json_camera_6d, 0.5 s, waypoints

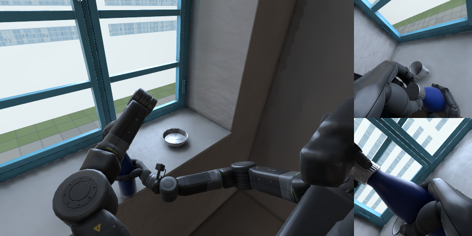R -238 211 761, -99 6 -11, -13 -53 84, 50, tips 15 7 125, 21 75 125, 5 69 125, -13 73 122, -27 90 108. L -211 103 699, -2 85 53, 99 7 -8, 32, tips 15 -22 124, 21 -68 125, 4 -69 125, -12 -63 122, -28 -65 109. Camera 726, 2 -85 -53
{"right": {"position": [-0.238, 0.211, 0.761], "rotation": [0.007, -0.846, -0.533, -0.130, -0.529, 0.838], "gripper": 0.050, "thumb": [0.015, 0.007, 0.125], "index": [0.021, 0.075, 0.125], "middle": [0.005, 0.069, 0.125], "ring": [-0.013, 0.073, 0.122], "little": [-0.027, 0.090, 0.108]}, "left": {"position": [-0.211, 0.103, 0.699], "rotation": [0.104, -0.527, 0.843, 0.994, 0.071, -0.078], "gripper": 0.032, "thumb": [0.015, -0.022, 0.124], "index": [0.021, -0.068, 0.125], "middle": [0.004, -0.069, 0.125], "ring": [-0.012, -0.063, 0.122], "little": [-0.028, -0.065, 0.109]}}

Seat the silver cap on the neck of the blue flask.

{"right": {"position": [-0.236, 0.215, 0.755], "rotation": [0.009, -0.845, -0.535, -0.427, -0.487, 0.761], "gripper": 0.035, "thumb": [0.013, 0.031, 0.124], "index": [0.020, 0.059, 0.122], "middle": [0.004, 0.061, 0.122], "ring": [-0.012, 0.065, 0.120], "little": [-0.028, 0.088, 0.109]}, "left": {"position": [-0.211, 0.106, 0.702], "rotation": [0.742, -0.344, 0.576, 0.671, 0.404, -0.622], "gripper": 0.017, "thumb": [0.017, -0.037, 0.121], "index": [0.021, -0.060, 0.123], "middle": [0.004, -0.065, 0.124], "ring": [-0.012, -0.063, 0.122], "little": [-0.028, -0.065, 0.109]}}
